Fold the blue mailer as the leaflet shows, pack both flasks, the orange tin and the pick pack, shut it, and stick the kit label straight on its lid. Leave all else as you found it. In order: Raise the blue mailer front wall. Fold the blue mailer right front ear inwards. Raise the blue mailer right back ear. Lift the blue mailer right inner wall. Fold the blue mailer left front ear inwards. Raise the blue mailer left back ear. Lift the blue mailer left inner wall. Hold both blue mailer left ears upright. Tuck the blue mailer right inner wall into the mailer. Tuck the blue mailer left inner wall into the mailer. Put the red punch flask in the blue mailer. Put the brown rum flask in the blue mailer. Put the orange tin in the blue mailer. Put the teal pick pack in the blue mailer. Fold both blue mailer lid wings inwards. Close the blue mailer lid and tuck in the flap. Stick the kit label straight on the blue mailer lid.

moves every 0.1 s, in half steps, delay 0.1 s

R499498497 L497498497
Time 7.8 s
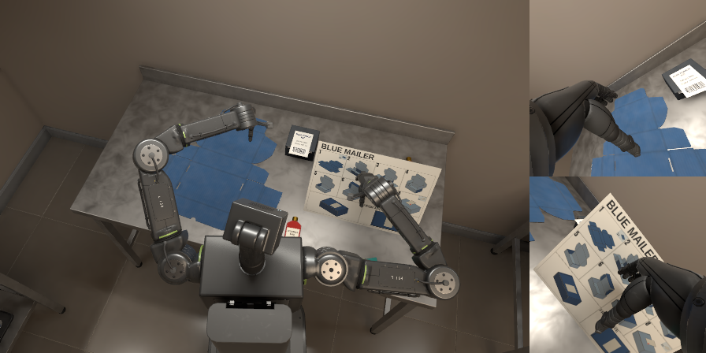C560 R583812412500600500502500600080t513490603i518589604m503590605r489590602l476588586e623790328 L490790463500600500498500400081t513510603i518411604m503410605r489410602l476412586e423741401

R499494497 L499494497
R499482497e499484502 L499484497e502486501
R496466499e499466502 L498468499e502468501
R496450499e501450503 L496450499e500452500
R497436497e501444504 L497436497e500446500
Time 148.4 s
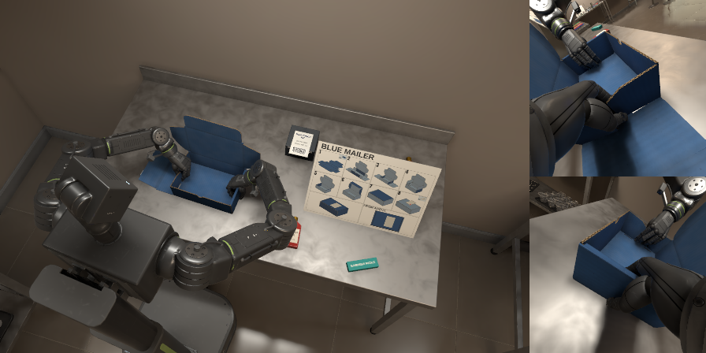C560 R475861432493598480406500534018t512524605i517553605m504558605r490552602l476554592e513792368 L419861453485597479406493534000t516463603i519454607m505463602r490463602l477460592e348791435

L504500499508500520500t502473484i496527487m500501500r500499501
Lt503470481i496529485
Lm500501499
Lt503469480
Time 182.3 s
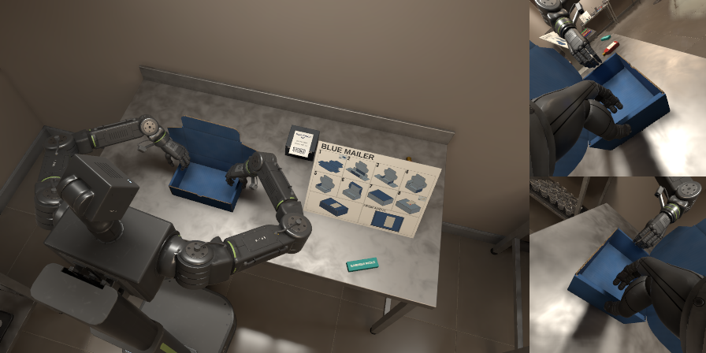C560 R477837434498600496406500535030t513518604i517561605m503560605r489561602l476562592e523782360 L418838455497599490406501533030t513482605i517440606m503439605r489439602l477437592e335783434

R498470499 L501466503
hold
hold
hold
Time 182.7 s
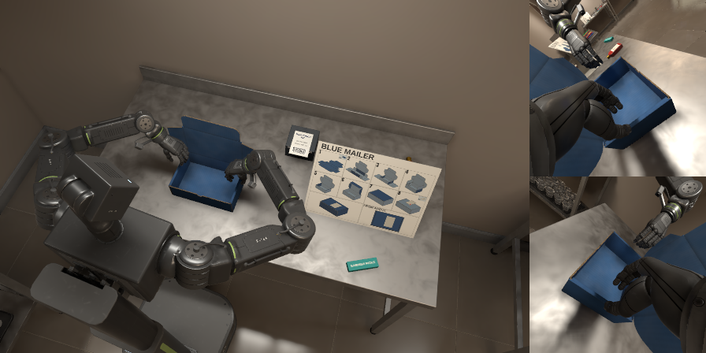C560 R476833434500600499406500535030t513518604i517561605m503560605r489561602l476562592e524779360 L419834456499600493406501533030t513482605i517440606m503440605r489439602l477437592e333782434

L499500497502500501500
hold
hold
hold
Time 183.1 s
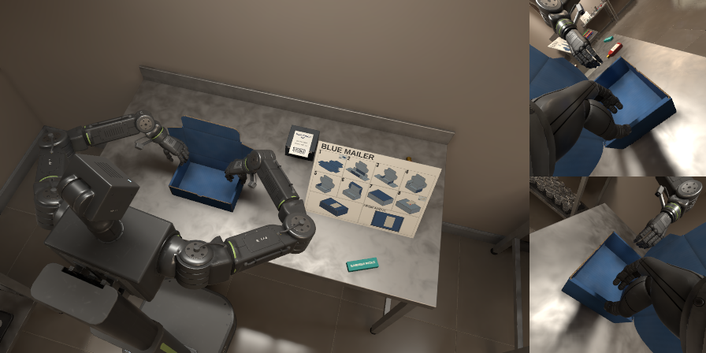C560 R476833434500600499406500535030t513518604i517561605m503560605r489561602l476562592e524779360 L419834456499600494406501533030t513482605i517440606m503440605r489439602l477437592e333782434

hold
R501500498 L499498497
L497498497
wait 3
R520500480t500496500i500505500m500505500r501505500l500505500 L476496489500496500500
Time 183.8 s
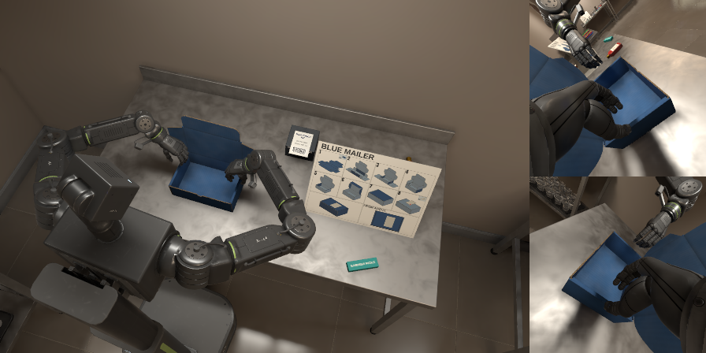C560 R477833434500600499406500535030t513518604i517561605m503560605r489561602l476562592e524779360 L418834456499600494406501533030t513482605i517440606m503440605r489439602l477437592e332782434

R544504461500496500500t500490500i500510500m500511500r501511500l501510500 L449492481500490500500
R575508434500494500500t500485500i500515500m500515500r500514500l501512500 L413488470503482499500
R594510417500492500500t500483500i500516500m500517500r500517500l501513498 L388484461503478499500
R606510407500492500500t500487500i500512500 L375482458502474501500
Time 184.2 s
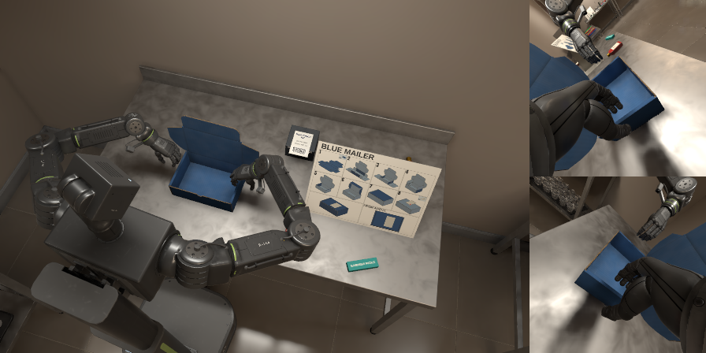C560 R487834425500600500405500532060t512503605i517576605m503576605r489576602l477577591e529778350 L406832452500600496403501525030t513482605i517440606m503440605r489439602l477437592e319778428

R612512403500490500500l500506497 L369482456502474501500
R614512403500490500500e520472416 L368484458502474501500
R614514403500490500500 L368482458502474501500
R614512403498490499500 L368482458502474501500
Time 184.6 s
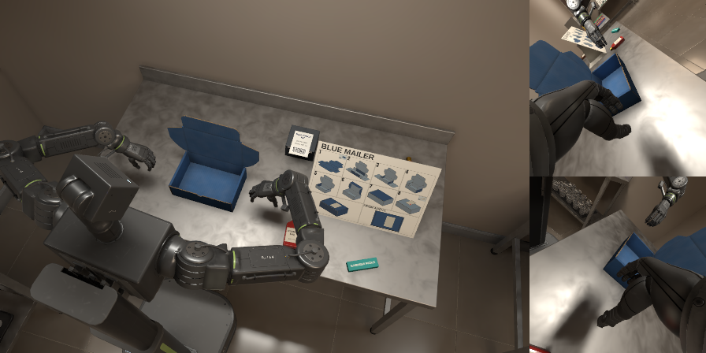C560 R507836409499600500404499527074t512496605i517583605m503582605r490583602l478580590e533774334 L384829445501600498400501509030t513482605i517440606m503440605r489439602l477437592e300768413

R612512404498490499500 L368482458502474501500
R597510416498492499500 L368482458502474501500
R577508434498494499500 L372482460502474501500e457410395
R547506460 L389486466502478501500
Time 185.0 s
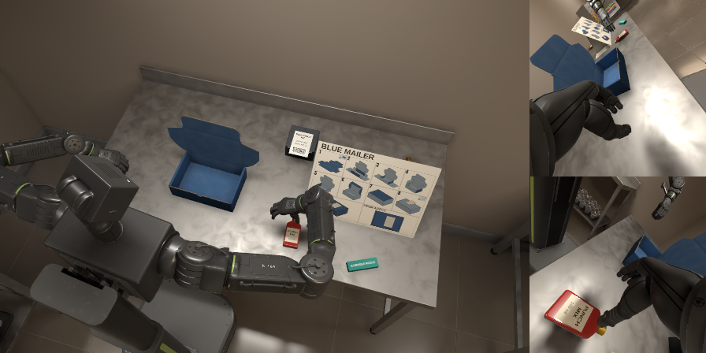C560 R524838395499600500402499522074t512496605i517583605m503582605r490583602l478580590e534770325 L362826437501600499400501494030t513482605i517440606m503440605r489439602l477437592e289750395

R522504480 L412488472500482500500
L444494484
R501500498
L491500497499498502500
